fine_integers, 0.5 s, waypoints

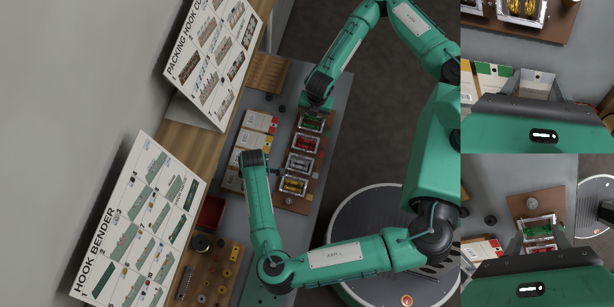R 464 -194 55, 0 0 -100, -100 -1 0, 61. L 593 110 23, 0 0 -100, -1 100 0, 69. Base. Camera 387 742 1755, 17 -38 -91, -95 -31 -4
46354,-19385,5529,22349,-22069,30,6142,59291,10954,2254,182,-31399,46,6938,0,0,0

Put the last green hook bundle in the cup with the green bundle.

46345,-19368,5089,22349,-22073,11,5856,59346,10998,2286,185,-31413,64,5989,-1,-8,1
